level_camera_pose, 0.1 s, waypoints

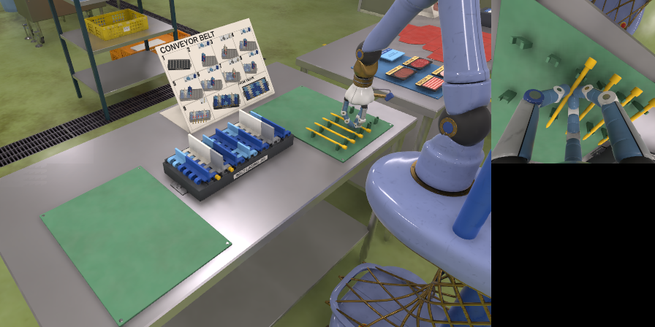R 367 698 1094, 0 100 0, -72 0 -69, 4, tips 0 -14 147, 7 5 145, -6 4 146. Base. Camera 725, 0 62 78, 100 0 0
R592674523500600500428500431004t500500500i500500500m500500500 B500500500

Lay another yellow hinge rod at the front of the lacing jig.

R592674523499600500428500430000t500508496i496496497m506494496
